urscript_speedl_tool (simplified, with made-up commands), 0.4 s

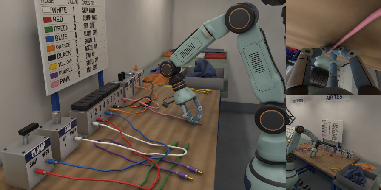R 222 447 1036, 42 86 -28, 59 -2 81, 5, tips 0 -19 144, 4 4 144, -5 4 145. Base. Camera 461, 0 30 95, 100 1 0

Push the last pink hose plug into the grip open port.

speedl(in_tool([0.013, 0.070, -0.130, -0.20, 0.03, -0.36]), a=5)
rq_move(224)
set_thumb([0.000, -0.018, 0.014])
set_index([0.019, 0.011, 0.025])
set_middle([-0.018, 0.012, 0.028])
set_base([0.000, 0.000, 0.000])
